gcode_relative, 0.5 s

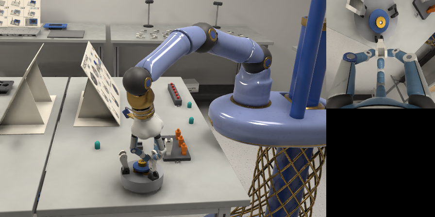R 488 370 964, -22 -15 -96, -97 -6 23, 20, tips 0 -21 146, 18 12 146, -9 6 142. Base. Camera 621 1336 1526, -15 -91 -39, -99 14 4

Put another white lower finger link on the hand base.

G91 G1 X-0.1 Y-1.4 Z-4.4 A-0.9 B1.3 C-0.5 S4.5
